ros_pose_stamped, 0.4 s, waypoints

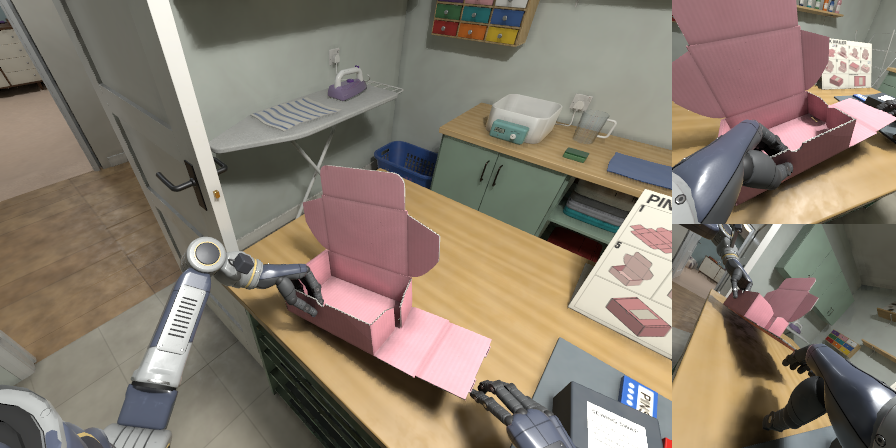R 347 -180 908, 45 29 -84, 72 44 54, 80, tips 15 2 126, 21 96 127, 4 99 125, -12 98 121, -27 96 107. L 470 155 940, -28 -62 -73, -88 47 -6, 0, tips 15 -42 123, 21 -56 126, 4 -53 125, -12 -52 119, -28 -50 108. Base. Head 14 40. Camera 114 21 1488, 74 18 -65, 24 -97 0
right_pose: {position: {x: 0.3465, y: -0.1798, z: 0.9083}, orientation: {x: 0.468, y: 0.838, z: 0.246, w: 0.134}}
right_gripper: {position: 0.0803}
right_thumb: {thumb_x: 0.0154, thumb_y: 0.0022, thumb_z: 0.1260}
right_index: {index_x: 0.0209, index_y: 0.0964, index_z: 0.1265}
right_middle: {middle_x: 0.0038, middle_y: 0.0985, middle_z: 0.1254}
right_ring: {ring_x: -0.0122, ring_y: 0.0985, ring_z: 0.1215}
right_little: {little_x: -0.0273, little_y: 0.0955, little_z: 0.1067}
left_pose: {position: {x: 0.4702, y: 0.1555, z: 0.9405}, orientation: {x: 0.469, y: -0.804, z: 0.211, w: 0.297}}
left_gripper: {position: 0.0000}
left_thumb: {thumb_x: 0.0146, thumb_y: -0.0425, thumb_z: 0.1234}
left_index: {index_x: 0.0213, index_y: -0.0555, index_z: 0.1261}
left_middle: {middle_x: 0.0038, middle_y: -0.0533, middle_z: 0.1252}
left_ring: {ring_x: -0.0125, ring_y: -0.0522, ring_z: 0.1195}
left_little: {little_x: -0.0276, little_y: -0.0503, little_z: 0.1083}
base: {forward: 0.0000, left: 0.0000, turn_left: 0.000}
head: {pan: 0.244, tilt: 0.702}

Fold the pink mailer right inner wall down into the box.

right_pose: {position: {x: 0.3633, y: -0.1453, z: 0.9060}, orientation: {x: 0.461, y: 0.837, z: 0.259, w: 0.141}}
right_gripper: {position: 0.0721}
right_thumb: {thumb_x: 0.0153, thumb_y: 0.0088, thumb_z: 0.1257}
right_index: {index_x: 0.0210, index_y: 0.0924, index_z: 0.1266}
right_middle: {middle_x: 0.0041, middle_y: 0.0937, middle_z: 0.1254}
right_ring: {ring_x: -0.0122, ring_y: 0.0971, ring_z: 0.1215}
right_little: {little_x: -0.0276, little_y: 0.0977, little_z: 0.1053}
left_pose: {position: {x: 0.4701, y: 0.1554, z: 0.9401}, orientation: {x: 0.470, y: -0.804, z: 0.211, w: 0.298}}
left_thumb: {thumb_x: 0.0161, thumb_y: -0.0705, thumb_z: 0.1090}
left_index: {index_x: 0.0194, index_y: -0.0350, index_z: 0.1166}
left_middle: {middle_x: 0.0044, middle_y: -0.0442, middle_z: 0.1206}
left_ring: {ring_x: -0.0121, ring_y: -0.0510, ring_z: 0.1191}
left_little: {little_x: -0.0272, little_y: -0.0486, little_z: 0.1083}
base: {forward: 0.0000, left: -0.0001, turn_left: 0.000}
